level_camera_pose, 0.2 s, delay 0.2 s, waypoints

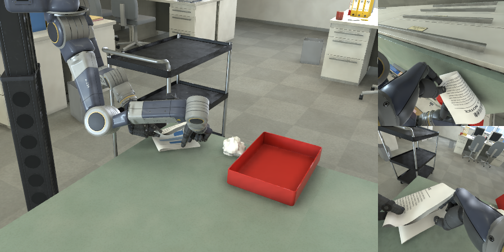R 11 615 1128, -35 91 21, 52 0 86, 13, tips 16 28 124, 15 67 125, 6 44 75, -10 40 66, -21 39 59. L -93 587 1131, 92 34 -17, 37 -66 66, 0, tips 13 -39 125, 17 -50 125, 6 -45 63, -10 -43 56, -22 -41 51. Camera 629, 1 44 90, 100 -3 0
R503654532465591521552500586013t500500500i500500500m500500500r500500500l500500500 L477647533592534483537434566000t500500500i500500500m500500500r500500500l500500500

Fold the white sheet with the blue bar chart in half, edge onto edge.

R502655532465591521552500586018t494494500i499501501m500499500l500499500 L477649532589541482543432559000t504484495i503512496l501501501
